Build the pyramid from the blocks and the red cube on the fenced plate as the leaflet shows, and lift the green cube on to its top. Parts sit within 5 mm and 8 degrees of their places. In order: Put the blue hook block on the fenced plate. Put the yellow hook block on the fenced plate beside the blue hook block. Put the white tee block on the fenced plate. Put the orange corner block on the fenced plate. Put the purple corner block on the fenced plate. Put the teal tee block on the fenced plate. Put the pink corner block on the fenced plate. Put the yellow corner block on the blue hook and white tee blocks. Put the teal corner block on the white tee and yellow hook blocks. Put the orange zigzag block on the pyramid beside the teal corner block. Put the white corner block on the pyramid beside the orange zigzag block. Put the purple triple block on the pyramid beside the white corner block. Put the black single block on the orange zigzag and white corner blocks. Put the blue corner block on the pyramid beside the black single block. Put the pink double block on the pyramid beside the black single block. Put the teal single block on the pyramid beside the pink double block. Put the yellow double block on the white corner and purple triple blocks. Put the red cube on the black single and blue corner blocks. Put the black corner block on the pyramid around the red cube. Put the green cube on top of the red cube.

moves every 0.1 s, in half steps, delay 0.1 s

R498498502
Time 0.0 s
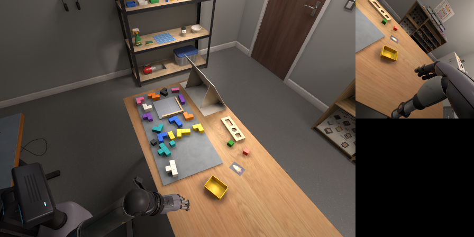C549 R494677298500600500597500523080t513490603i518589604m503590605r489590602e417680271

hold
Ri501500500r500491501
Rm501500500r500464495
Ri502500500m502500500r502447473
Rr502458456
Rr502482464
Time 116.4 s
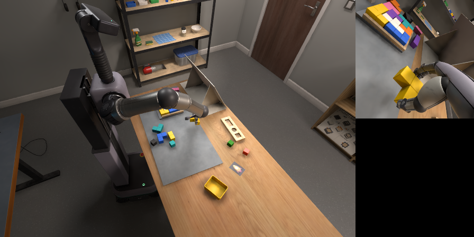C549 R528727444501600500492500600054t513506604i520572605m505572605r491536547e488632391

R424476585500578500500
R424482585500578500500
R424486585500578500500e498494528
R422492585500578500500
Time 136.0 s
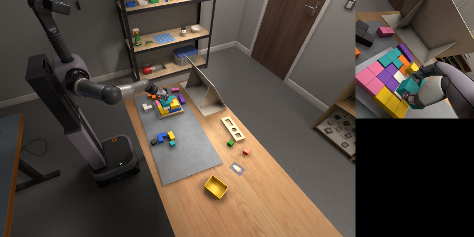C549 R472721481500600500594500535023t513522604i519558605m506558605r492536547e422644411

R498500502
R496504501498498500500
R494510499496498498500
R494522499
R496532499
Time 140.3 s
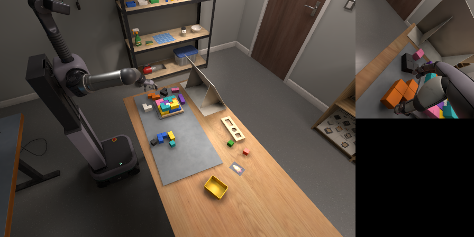C549 R448730520500600500597500524069t512498605i519580606m506580606r492534556e434647450

hold
hold
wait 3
R498512498500502500500
R499526496
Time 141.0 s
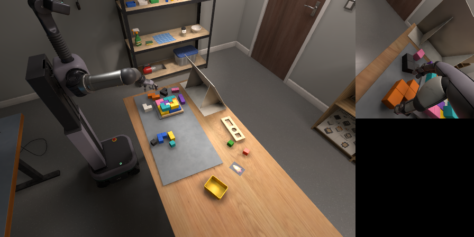C549 R447730521500600500597500524069t512498605i519580606m506580606r492534556e434647451

R499540496500502502500
R498544498e503530504
R498542500e503530508
R498536500e503530504
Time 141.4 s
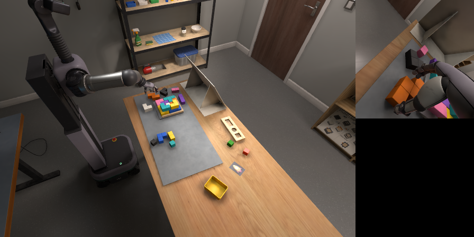C549 R447737520499600500597501523069t512498605i519580606m506580606r492534556e434650452

R498524502e501518506
R498516502
hold
hold
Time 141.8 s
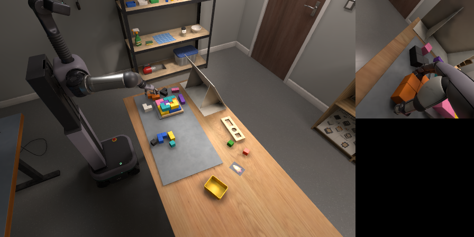C549 R447741520499600500597501523069t512498605i519580606m506580606r492534556e435654453

hold
Rt500503500i500497500m499496500
Rt500511500i500490500m499489500
Rt500511500i500490500m500489500
Rt500510500i500490500m500488500
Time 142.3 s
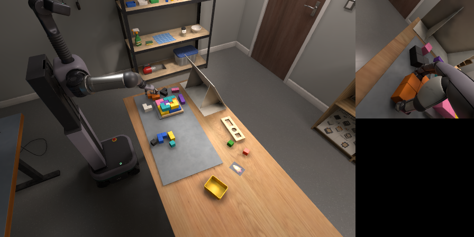C549 R447741520499600500597501523057t512504605i519573606m505573606r492534556e435654453

Rt501504500i500501500m500498499
Rt501516500i500496500m500494499r500500498
Rt502527497i499491499m500490497
Rt501528496i499488499m500487497r500500497
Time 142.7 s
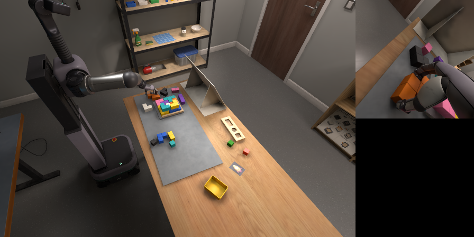C549 R447741520499600500597501523055t513505605i520573606m505572606r492534555e435654453

R498496500t501528496i499487499m499485497
R498482500i499486499r500500498
R500462498r500500498
R507436493500498498500r500500498
R517418480
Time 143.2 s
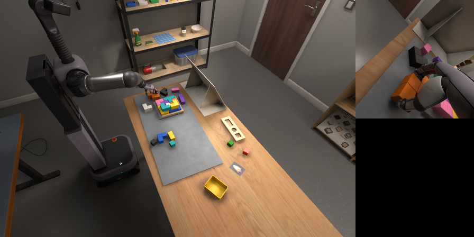C549 R447739520499600500597501523054t513506605i519572605m505572605r492534551e435653452

R538420453500494500500m500485497r500500498
R560430425500490500500
R575446407500488500500e479476384
R582454400500488500500t501528495r500501498
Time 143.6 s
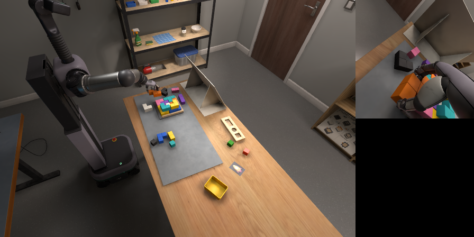C549 R453727513500600500597500526054t513506605i519572605m505572605r492534549e433644441

R577464405498488500500
R572474415498488498500
R557488433
R543500449500494498500r500501499
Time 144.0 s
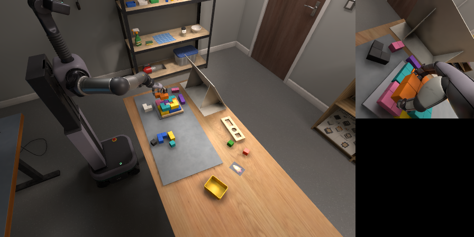C549 R467720497500600500594500533054t513506605i519572605m505572605r492535547e428642424

R524506469
hold
hold
hold
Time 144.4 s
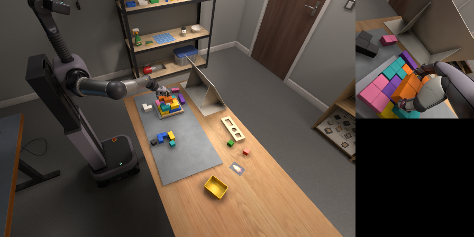C549 R472721490500600500593500536054t513506605i519572605m505572605r492536547e426643418

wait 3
R498498504
hold
hold
Rt500527496i500486499
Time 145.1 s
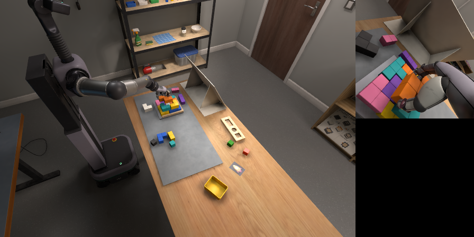C549 R473721491500600500593500536054t513506605i519572605m505572605r492536546e426643419

hold
hold
R498502500498498500500
R498508498
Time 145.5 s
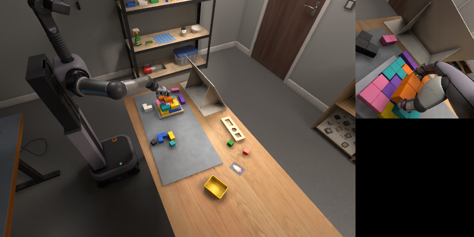C549 R473721491500600500593500536054t512506605i520572606m505572605r492536546e426643419

R498522498
R498532498498498500500
R498538500
R498538502
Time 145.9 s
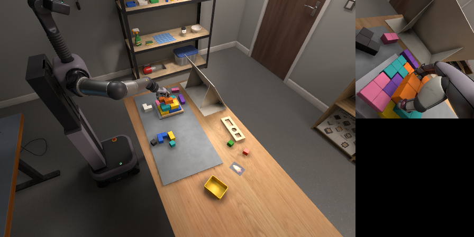C549 R473724490500600499593500537054t512506605i520572606m505572605r492536546e427644419

R498530502500500500500
R498520502
R500510500
R500504500t502528496
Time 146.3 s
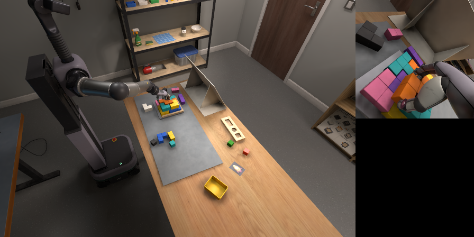C549 R473730490500600499593500537054t511506605i520572606m505572605r492536546e428646421

R500502498
R498502500
R498502500
hold
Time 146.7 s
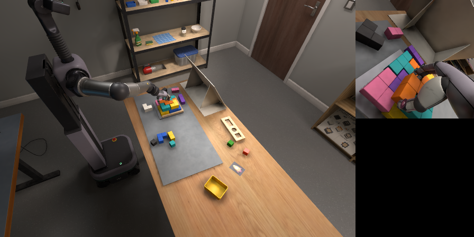C549 R473730490500600499593500537054t512506605i520572606m505572605r492536546e428647421

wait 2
Rt501514499i499493500m500492499
Rt500499500i500499500m500499500
Rt500499500i500502500m500501500
Rt500498500i500503500m500503500
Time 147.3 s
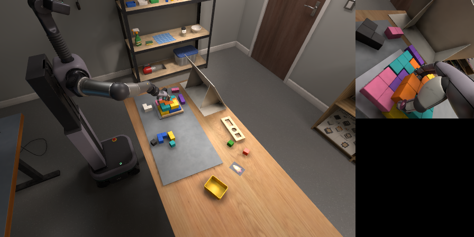C549 R473731490500600499593500537055t512504605i520572606m505572606r492536546e428647421

Rt500498500i500504500m500504500
Rt500496500i500505500m500505500r500499502
Rt501497500i500503500r500499504
Rt501499500i500502500r500499504
R498490502r500499505
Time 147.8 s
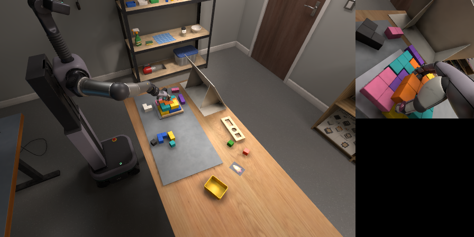C549 R473731490500600499593500537066t512499604i520578606m505578606r492535548e428647421

R498474502r500499505
R492458501500510500500
R482452498500526500500r500500502
R472460496500546500500r500500501
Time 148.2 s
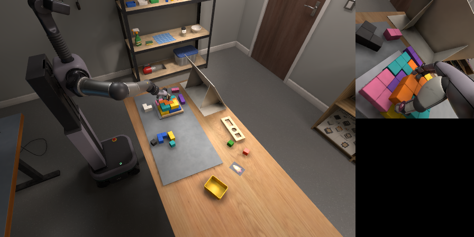C549 R473729490500600499593500537066t512500604i520579606m505579606r492534554e428646420

R462474495500562500500e504494513
R456486496500572500500
R454496496500576500500
R452498496500578500500
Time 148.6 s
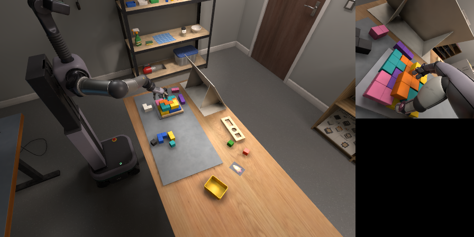C549 R467722489500600499600500505066t512500604i520579606m505579606r492534555e428644422

R452498496500576500500
R452502496500576500500
R452506496500576500500e516512548
R452516496498578500500e517520553
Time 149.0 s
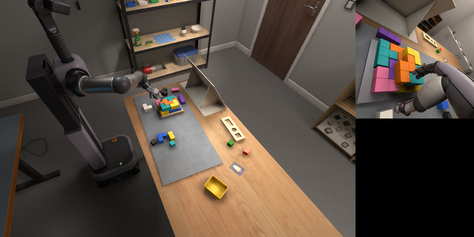C549 R460722488499600500592501461066t512500604i520579606m505579606r492534555e431643430

R454522496498578500500e516528548
R456528496498574500500
R458530495500568498500
R464524495500558498500
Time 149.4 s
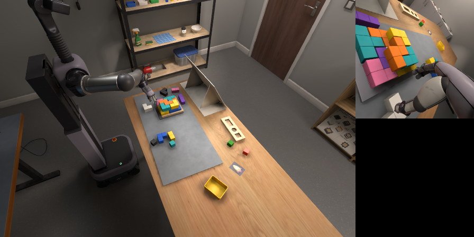C549 R452726487499600500566500425066t512500604i520579606m505579606r492534555e433647438

R470520496500546500500
R480512499500532500500
R488506500
hold
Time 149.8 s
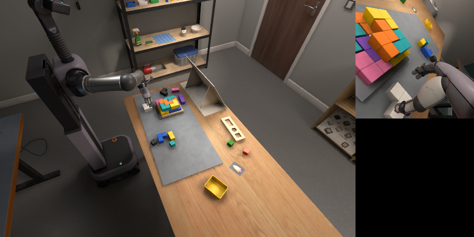C549 R447730486500600500541500409066t512500604i520579606m505579606r492534555e434651442

hold
hold
R496506499t500509500i500493500m500492500
R496514498t500512500i500489500m500488500
R496522498t500512500i500490500m500488500e502516502
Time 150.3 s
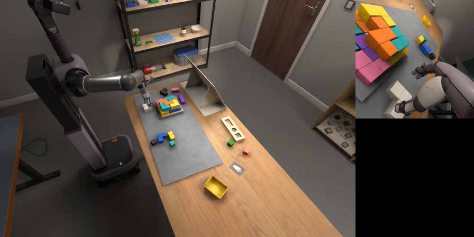C549 R447730486500600500539500408063t513502605i520577606m505577606r492534555e434651443

R498526500t500503500i500500499m500499500e502518500
R498532502t501512499i500495500m500495499r500500499e503526508
R498536502t500500499i500499500m500498500r500500501
R498536502t500509499i499493500m500492499r500500499
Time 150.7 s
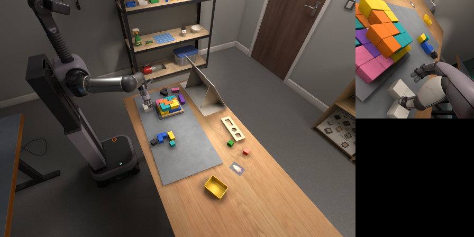C549 R446735485500600500539500408043t513513605i520569605m505568605r492534555e435654443

R498532500t500497500i500498500m500499500r500500501
R498522500m500501500
R498514500
hold
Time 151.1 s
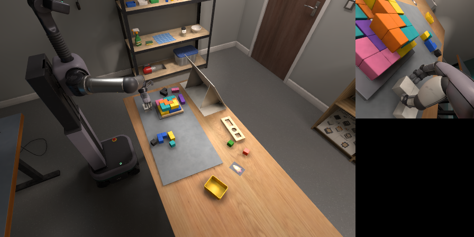C549 R446740485500600500539500408036t513515604i520564605m505564605r492534555e435657445

hold
hold
Rt500504500i500495500m500496500
R498498502t500511500i500488500m500488500
Rt500511500i500487500m500488500
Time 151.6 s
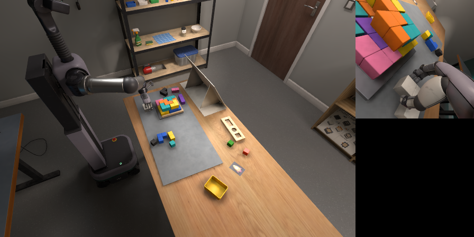C549 R446741485500600500539500408037t513514604i520564605m505564605r492534556e435657445

Rt500510501i500493500m500489500
Rt500505499i499497499m500499499r500500499
Rt501516495i498493497m499495496r500500498
Rt502526490i498488495m499490494r500500497
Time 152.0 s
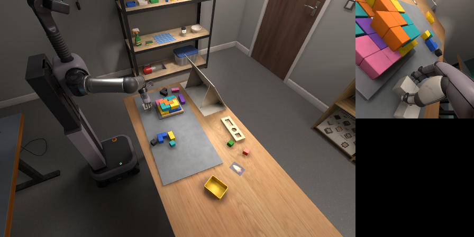C549 R446741485500600500539500408026t513518606i520556606m506557607r492534556e435657445

Rt503526490i498487495m499488494
R498496500t503527490i499485495m500486495r500500498
R498480500r500500498
R500460502500498500500m500487495r500500498
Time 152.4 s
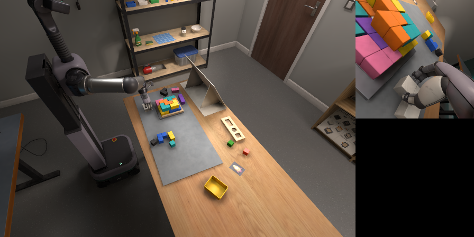C549 R446741485500600500539500408024t513520604i520557605m505557605r492534553e435657445

R507432505500490500500r500500498
R519414511500478500500e493452477
R538410519500458500500r500500498e491450477
R555420525500440500500e489454474
